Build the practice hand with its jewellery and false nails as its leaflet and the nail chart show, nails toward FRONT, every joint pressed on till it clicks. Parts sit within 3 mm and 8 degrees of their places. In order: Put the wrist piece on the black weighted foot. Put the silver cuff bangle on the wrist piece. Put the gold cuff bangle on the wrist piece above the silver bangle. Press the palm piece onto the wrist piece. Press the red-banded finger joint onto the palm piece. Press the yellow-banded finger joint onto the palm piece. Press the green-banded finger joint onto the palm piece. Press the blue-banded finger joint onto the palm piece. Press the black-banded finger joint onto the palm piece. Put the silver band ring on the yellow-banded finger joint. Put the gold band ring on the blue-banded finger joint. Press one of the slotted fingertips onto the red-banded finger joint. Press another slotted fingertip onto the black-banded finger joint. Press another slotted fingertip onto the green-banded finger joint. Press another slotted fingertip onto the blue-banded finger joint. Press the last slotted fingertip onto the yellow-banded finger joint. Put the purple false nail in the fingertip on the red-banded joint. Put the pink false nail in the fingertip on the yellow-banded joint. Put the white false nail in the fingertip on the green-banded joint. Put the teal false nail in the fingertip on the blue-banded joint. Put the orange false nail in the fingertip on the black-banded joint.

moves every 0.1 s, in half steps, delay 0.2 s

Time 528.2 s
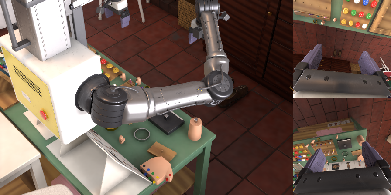C544 R548753592500600500568500426094e550739516 L462758647500600499432500573094e388745654

hold
R500498500 L500498500
R500490500e500490500 L500490500e500490500
R500480500e500480500 L500480500e500480500
R500470500e500468500 L500470500e500468500
R500462500e500462500 L500462500e500462500
R500454500e500456502 L500454500e502456500
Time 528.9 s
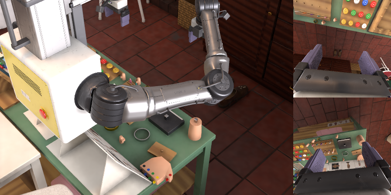C544 R548750592500600500568500426094e550736516 L462755647500600499432500573094e388741654

R500446502e500452504 L500446500e504454502
R500452500e500456502 L500454500e502458502
R500460500e500462500 L500460502e500462500
R500464498e500462500 L500462500e500460500
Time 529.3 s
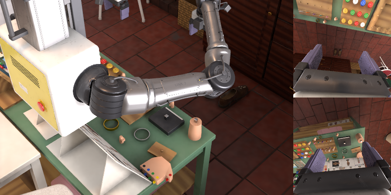C544 R548740592500600500568500426094e550726517 L462745647500600500432500573094e388732654

R500462500e500460500 L500460500e500460500
R500462500e500462500 L500462500e500462500
R500464500e500462500 L500464500e500464500
R500462500e500462500 L500464500e500462500
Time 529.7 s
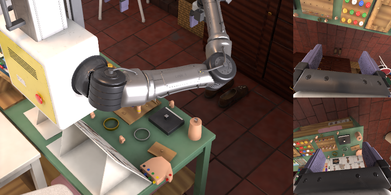C544 R548732592500600500568500426094e550718517 L462737647500600500432500573094e388724654

R502462500e500462500 L500462500e500462500
R500462500e500462500 L500462500e500462500
R500462500e500462500 L500462500e500462500
R500462500e500462500 L500462500e500462500
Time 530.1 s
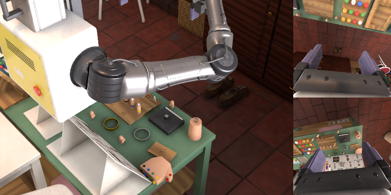C544 R548724592500600500568500426094e550710517 L462729647500600500432500573094e388716654

R500462500e500462500 L500462500e500462500
R500464500e500462500 L500462500e500462500
R500464500e500464500 L500464500e500462500
R500464500e500464500 L500466500e500464500
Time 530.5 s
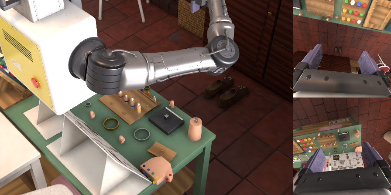C544 R548716592500600500568500426094e550702517 L462721647500600499432500573094e388708654

R500462500e500464500 L500462500e500464500
R500464500e500464500 L500464500e500464500
R500464500e500464500 L500464500e500464500
R500466500e500464500 L500466500e500464500
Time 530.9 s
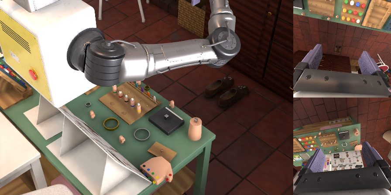C544 R548708592500600500568500426094e550694517 L462713647500600499432500573094e388700654

R500464500e500464500 L500464500e500464500
R500464500e500464500 L500464500e500464500
R500466500e500464500 L500464500e500464500
R500468500e500466500 L500468500e498464498
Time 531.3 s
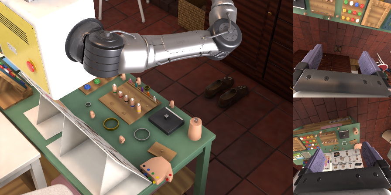C544 R548700592500600500568500426094e550686517 L462705647500600499432500573094e388692654

R500472500e500468498 L500474500e496466498
R500480500e500476498 L500482500e496476498
R500492500 L500492500
hold
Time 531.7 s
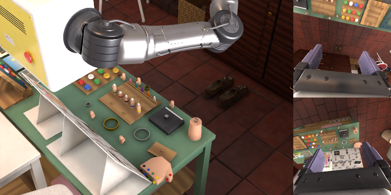C544 R548694592500600500568500426094e550680516 L462699647500600500432500573094e388685654

hold
hold
hold
hold
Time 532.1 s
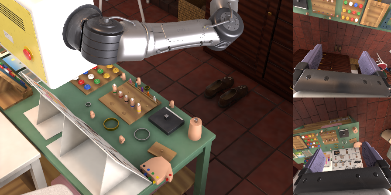C544 R548693592500600500568500426094e550680516 L462699647500600499432500573094e388685654

B500500494
B500500482
B500500468
B500500455
B500500444
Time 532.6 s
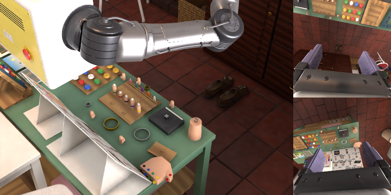C544 R551693587500600500565500424094e550679510 L467698645500600499435500576094e395685656

B500500435
B500500429
B500500425
B500500423
